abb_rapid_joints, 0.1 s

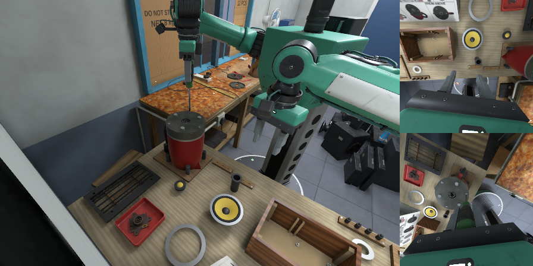R joints 109 24 -88 93 107 -98 -80, 572 -60 369, 0 0 -100, -50 -87 0, 29. L joints 96 58 -80 116 -81 102 -110, 506 283 297, 0 0 -100, 20 -98 0, 50. Torso joints 599. Base. Camera 837 516 602, -39 -69 -61, -88 46 4
T_ROB_R: MoveAbsJ [108.6,24.5,-88.0,92.7,107.3,-98.4,-80.4], vmax, fine, tool0;
T_ROB_R: g_MoveTo 29.0;
T_ROB_L: MoveAbsJ [96.3,58.3,-80.3,115.6,-80.6,102.0,-110.1], vmax, fine, tool0;
T_ROB_L: g_MoveTo 50.2;
Set_torso [598.8];
Set_base [0.0,0.0,0.0];

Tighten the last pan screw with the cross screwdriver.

T_ROB_R: MoveAbsJ [106.9,24.0,-85.9,92.7,105.7,-100.1,-105.1], vmax, fine, tool0;
T_ROB_R: g_MoveTo 0.0;
T_ROB_L: MoveAbsJ [96.2,58.4,-80.3,115.6,-80.7,101.9,-110.1], vmax, fine, tool0;
Set_torso [599.6];
